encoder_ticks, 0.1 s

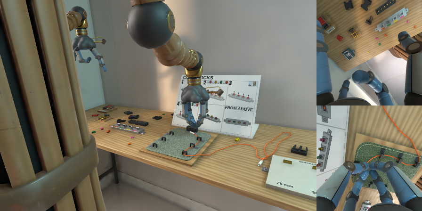R joints 8 1 -6 79 0 -80 -138, 532 -262 80, 0 0 -100, -72 70 0, 9, tips 0 -14 179, 14 0 178, 0 14 179, -15 0 179. L joints 8 9 4 106 -1 -115 78, 577 341 344, 0 0 -100, 0 -100 0, 195, tips 0 110 179, 144 0 159, 0 -110 179, 26 0 114. Torso joints 726. Base. Camera -325 -431 419, 89 36 -27, 36 -93 -8
2142,2060,1982,2947,2048,1140,475,9,0,-14,179,14,0,178,0,14,179,-15,0,179,2140,2154,2091,3255,2041,736,2935,195,0,110,179,144,0,159,0,-110,179,26,0,114,726,0,0,2048

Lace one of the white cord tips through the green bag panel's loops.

2143,2060,1983,2947,2049,1140,476,11,0,-17,180,18,0,180,0,17,180,-18,0,180,2140,2154,2091,3255,2041,736,2935,195,0,110,179,146,0,158,0,-110,179,26,0,114,726,0,0,2048
